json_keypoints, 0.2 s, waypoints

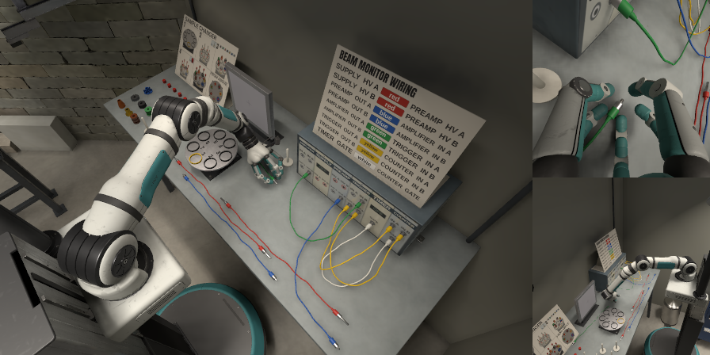R 632 120 33, 5 -72 -70, -96 15 -22, 42, tips 0 -29 147, 28 -9 147, 17 24 147, -17 24 147, -27 -9 147. Base. Camera 186 -435 1064, 34 46 -82, 74 -67 -7
{"arm": {"points": [626.3, 205.8, 116.8, 662.0, 115.0, 40.3, 601.9, 124.5, 26.4], "thumb": [0.0, -29.0, 146.7], "index": [28.0, -8.8, 146.7], "middle": [17.0, 23.6, 146.7], "ring": [-17.2, 23.9, 146.7], "little": [-27.4, -9.4, 147.0]}, "base": [0.0, 0.0, 0.000]}

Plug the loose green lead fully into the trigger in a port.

{"arm": {"points": [625.5, 205.7, 111.7, 660.2, 115.1, 34.9, 602.3, 124.3, 21.5], "thumb": [0.0, -27.0, 146.7], "index": [26.0, -8.8, 146.7], "middle": [16.0, 21.6, 146.7], "ring": [-16.2, 21.9, 146.7], "little": [-24.4, -8.4, 147.0]}}
